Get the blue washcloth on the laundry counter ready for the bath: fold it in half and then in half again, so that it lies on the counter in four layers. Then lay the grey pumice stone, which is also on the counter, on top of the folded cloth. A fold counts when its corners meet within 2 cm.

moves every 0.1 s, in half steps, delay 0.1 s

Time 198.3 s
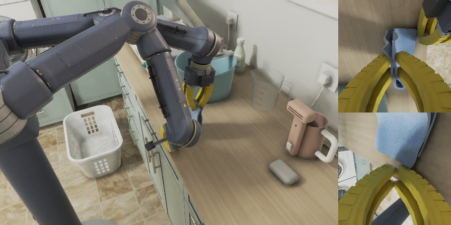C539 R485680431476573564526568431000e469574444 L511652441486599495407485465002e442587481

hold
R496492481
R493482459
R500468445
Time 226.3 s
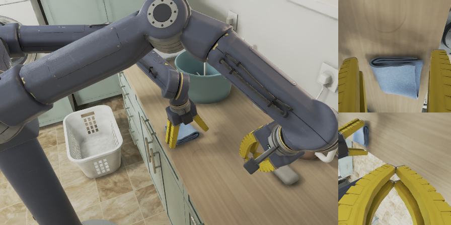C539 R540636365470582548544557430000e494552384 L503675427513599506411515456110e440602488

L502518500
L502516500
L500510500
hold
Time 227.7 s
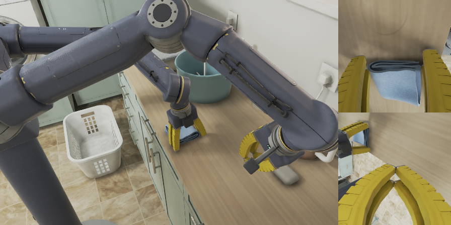C539 R540636365470582548544557430000e494552384 L503679427513599506411515456091e440605487

hold
hold
L500500500500500500517
hold
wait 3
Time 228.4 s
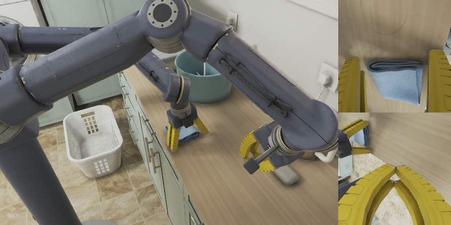C539 R540636365470582548544557430000e494552384 L503679427513599506411515456108e440605487

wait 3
L500494500
L500486500
L500480500
L502474502
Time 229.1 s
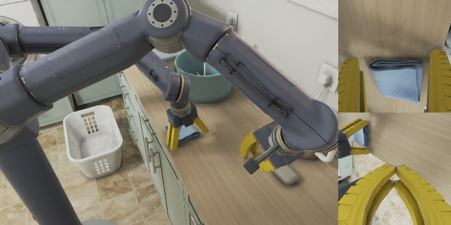C539 R540636365470582548544557430000e494552384 L503677427513599506411515456108e440604488

L505472503
L509474504
L508482502
hold
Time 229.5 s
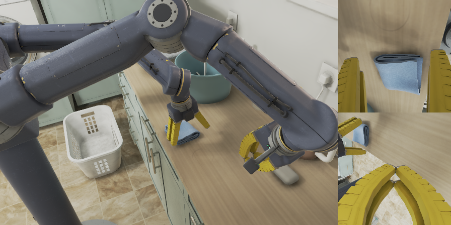C539 R540636365470582548544557430000e494552384 L504672428513599506411515456108e440600488

hold
L500500500
hold
L507502504
L521506509
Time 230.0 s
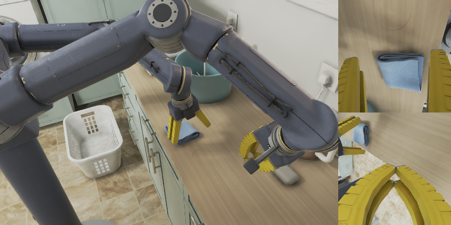C539 R540636365470582548544557430000e494552384 L505671428513599506411515456108e440600488

L524510510
L521514507
L514516503
L506518501
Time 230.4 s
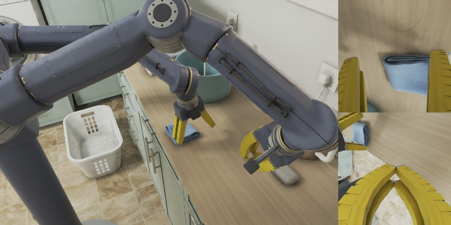C539 R540636365470583548544556430000e494552384 L510673430513599506411514456108e440602485

L502520500
L500522500
L500516500
hold
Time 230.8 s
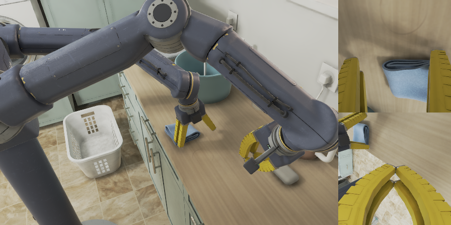C539 R540636365470583548544557430000e494552384 L510678430513599506411515456108e440605484

L500502500
hold
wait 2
L500484500
L500464500
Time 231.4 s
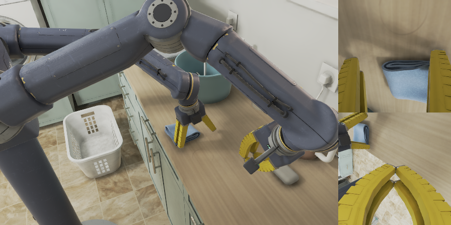C539 R540636365470582548544557430000e494552384 L510678430513599506411514456108e440606484

L498448500
L492440498
L483432502
L473432510
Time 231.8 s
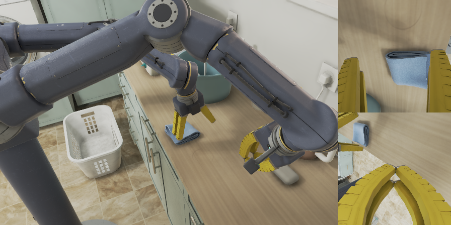C539 R540636365470582548544557430000e494552384 L509666430514599506411515456108e441599486

L456444529
L441460544
L431472558
L426480565
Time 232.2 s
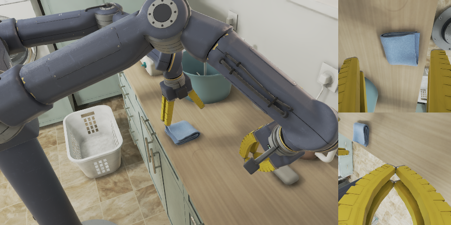C539 R540636365470582548544557430000e494552384 L498654437514599506411516456108e438589499

L421482566
L421480566
L421480566
L421480566e453476580
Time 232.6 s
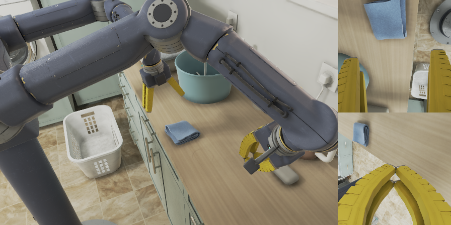C539 R540636365470582548544557430000e494552384 L481650451515599506411516456108e430582519

L421480566e450480577
L421480566e446476574
L421480566e441474571
L421480566e437478568
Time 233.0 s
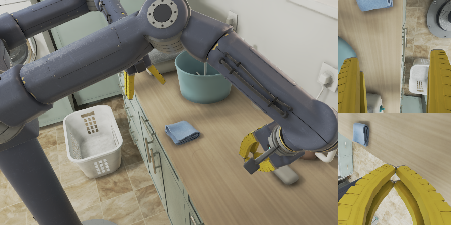C539 R540636365470582548544557430000e494552384 L464645466515599506411516456108e419576537

L421480566
L422480564
L422482564
L423480567502500502500
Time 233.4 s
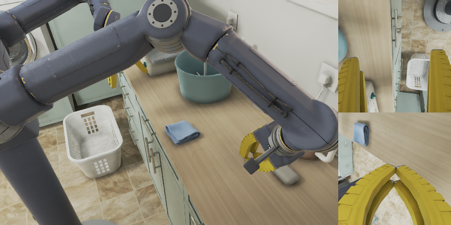C539 R540636365470582548544557430000e494552384 L449641478514599506411516456108e404572552

L421480566e413490560
L427482561
L454490539
hold
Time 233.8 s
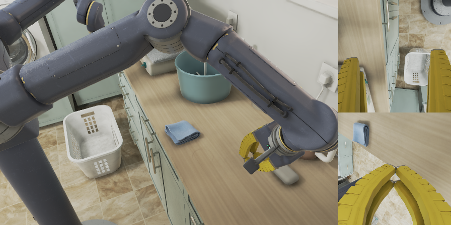C539 R540636365470582548544557430000e494552384 L431636493515599506411516456108e385569565

hold
hold
R520516513494504488540 L500500502
R542532524487508477540e496520554
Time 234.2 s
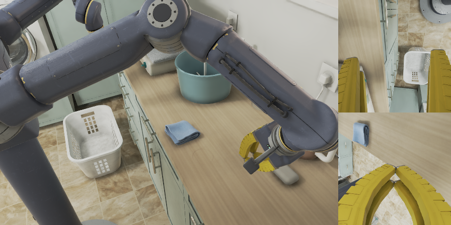C539 R540636365470582548544557430000e494552384 L431636494514599507411515456108e383568566

R549538530486510472540
R549536528486510470540
R549538528486510470540
R549538528484510470540
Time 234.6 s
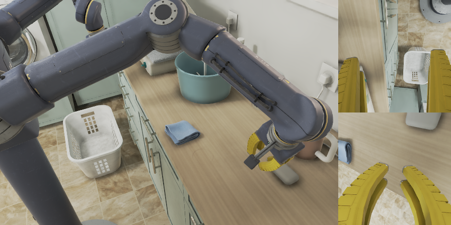C539 R551644371492591540549539422031e493558396 L431636494513599507411515456108e383568566

R547538527484512470540
R549538528486512470540
R549536528486510470540e482542560
R549536528485510468531e480544559
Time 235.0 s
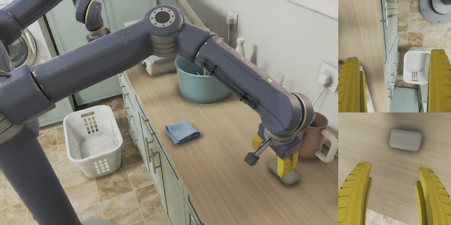C539 R562653377514594530549520415085e491568410 L431636494513599507411515456108e383568566

R549536528485512468500
R546534525486510472500
R527522514492506482500
hold
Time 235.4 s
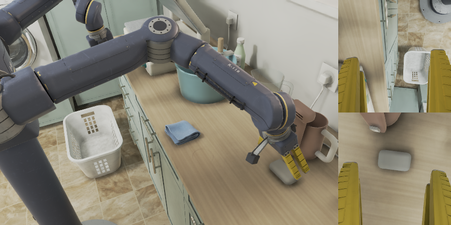C539 R571659383533592519545503411110e487578422 L431636494513599507411515456108e383568566

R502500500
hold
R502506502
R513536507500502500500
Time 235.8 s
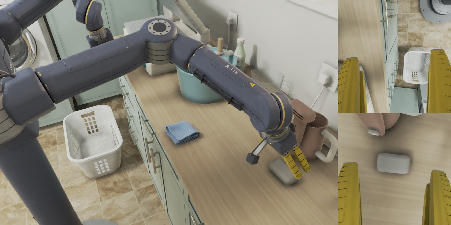C539 R572660383537591518544500410110e486580424 L431636494513599507411515456108e383568566

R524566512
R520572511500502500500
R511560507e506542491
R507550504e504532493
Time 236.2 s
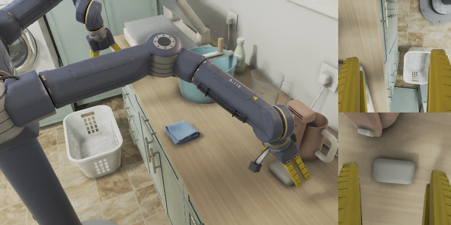C539 R576673385536592517543500410110e488589422 L431636494513599507411515456108e383568566

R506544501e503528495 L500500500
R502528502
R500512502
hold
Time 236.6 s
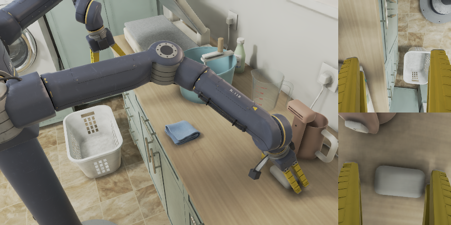C539 R577680385537591517543499410110e488595421 L431636494513599507411515456108e383568566

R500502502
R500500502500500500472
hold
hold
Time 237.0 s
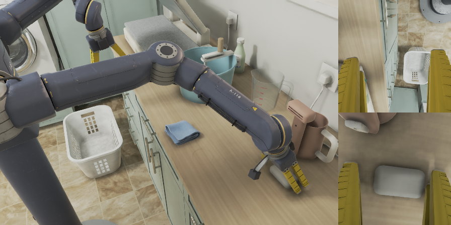C539 R577680386537591517543499410109e488595421 L431636494513599507411515456108e383568566

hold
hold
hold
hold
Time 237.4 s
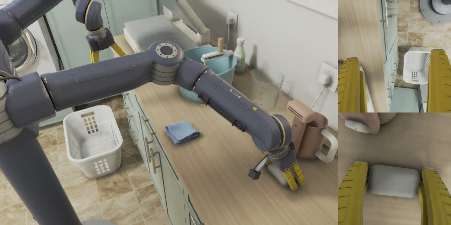C539 R577680386537591517543499410088e488595421 L431636494513599507411515456108e383568566

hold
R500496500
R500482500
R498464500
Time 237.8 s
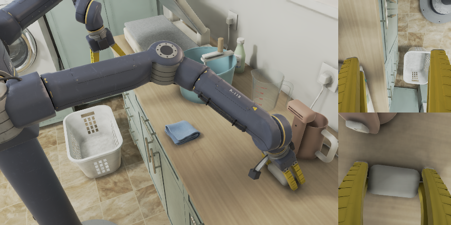C539 R577680386537591517543500410088e488595421 L431636494513599507411515456108e383568566

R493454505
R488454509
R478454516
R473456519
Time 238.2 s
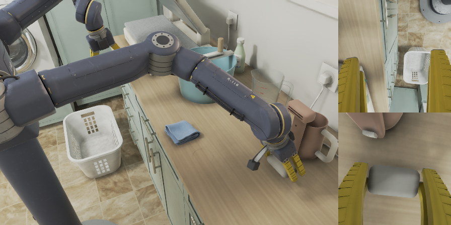C539 R575670387537591517543499410088e487589424 L431636494513599507411515456108e383568566

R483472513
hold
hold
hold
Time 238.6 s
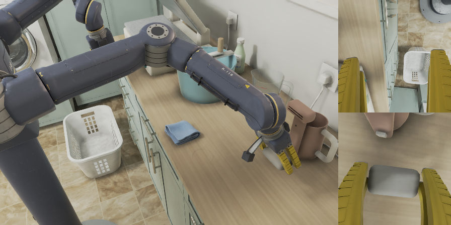C539 R572665389537591517543500410087e484584428 L431636494513599507411515456108e383568566

R471496518502486498500
R443492534502470498500e480460526
R433488544500464498500e475454529
R433490542500464500500
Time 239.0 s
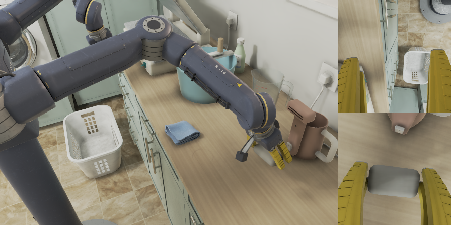C539 R564664394536591523555499417087e482580431 L431636494513599507411515456108e383568566

R433492542500462502500
R435490541502462500500
R433492540502464500500
R433492542502464500500e476462517
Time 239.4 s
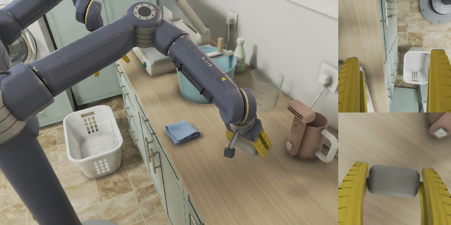C539 R550662403529590532576499435087e476573437 L431636494513599507411515456108e383568566

R435490543500464500500e476460515
R433494542500462500500
R435498543502462500500
R437500543502464500500
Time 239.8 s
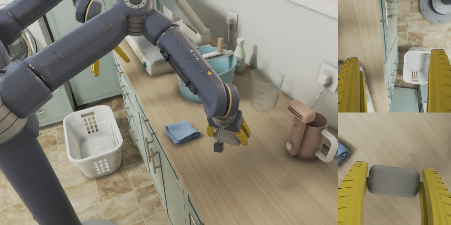C539 R535661412520590539591498458087e470565441 L431636494513599507411515456108e383568566

R439504544500464500500
R440506546500462500500e478480514
R440506546500462500500e479480512
R441508544502464500500
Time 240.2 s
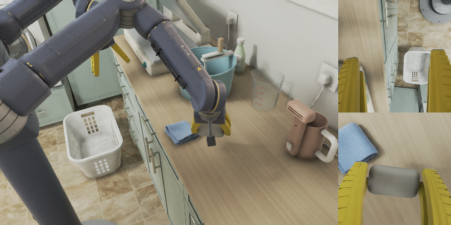C539 R522662422509590544599497485087e465561445 L431636494513599507411515456108e383568566

R441508544502464500500
R441510544500464500500e480478508
R441508544500464500500e484466500
R443508542502464500500e487464495
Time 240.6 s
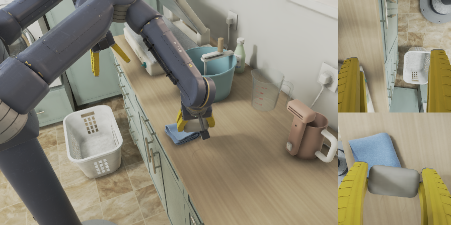C539 R509664432498589545599496512087e459557448 L431636494513599507411515456108e383568566

R450512538502470500500e494470492
R460518530500476500500e500480490
R478526517500486500500e508498494
R492532506500494500500
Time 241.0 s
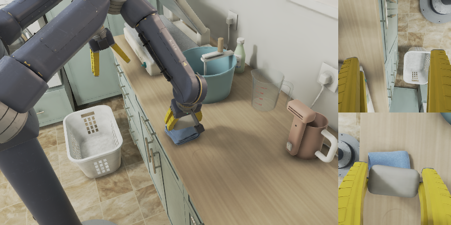C539 R499667440489589544594496533087e457551447 L431636494513599507411515456108e383568566

R498530502
R500524500
R502520498
R500516498
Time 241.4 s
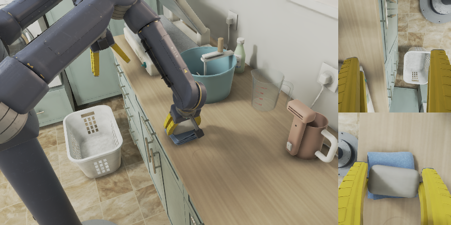C539 R498673440488589544594496534087e459555447 L431636494513599507411515456108e383568566

R500508500
hold
hold
R500502500500500500519
hold
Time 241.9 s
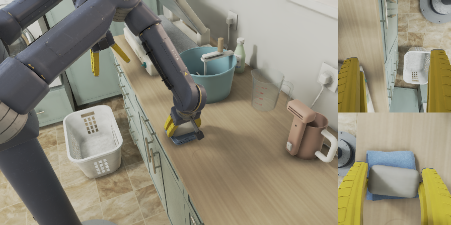C539 R498675440488589544594496534087e460557448 L431636494513599507411515456108e383568566

R500500500
hold
hold
hold
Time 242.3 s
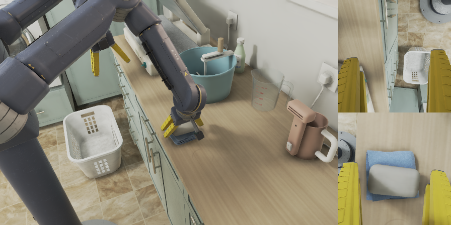C539 R498675440488589544594496534110e460557448 L431636494513599507411515456108e383568566

R500496500
R501474496
R502450490
R505438479
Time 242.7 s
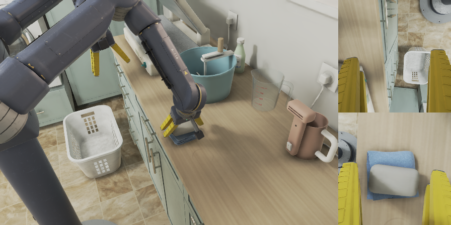C539 R498673440488589544594496534110e459555448 L431636494513599507411515456108e383568566

R504440464e503446470
R507440442e515444454
R509440424e521444443
R511442416
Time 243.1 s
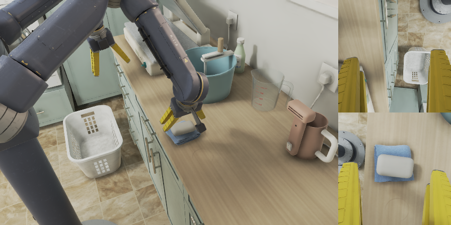C539 R499661434489589544594495534110e459543441 L431636494513599507411515456108e383568566

R511442414
R510440412
R509440414
R509440414
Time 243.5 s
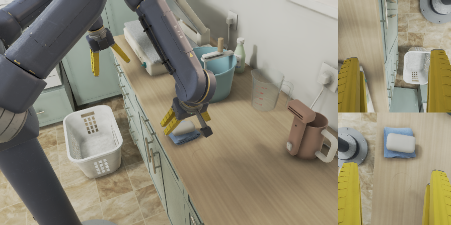C539 R502646413489589544594495534110e464532428 L431636494513599507411515456108e383568566

R510446420e511470453
R507468450e506492481
R503490486
hold
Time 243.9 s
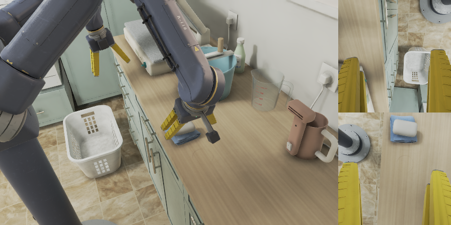C539 R503635397488589544594495534110e466525417 L431636494513599507411515456108e383568566

hold
R500500500
hold
R500500500
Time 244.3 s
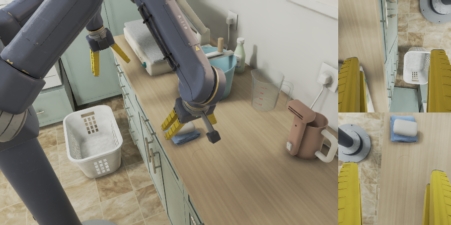C539 R503635397488589544594496534110e466525418 L431636494513599507411515456108e383568566

hold
hold
hold
hold
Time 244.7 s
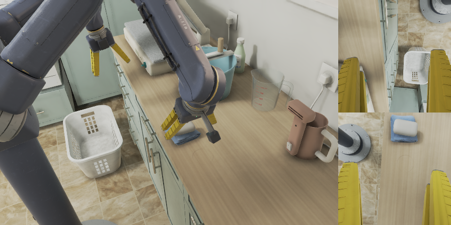C539 R503635397488589544594496534110e466525418 L431636494513599507411515456108e383568566

done
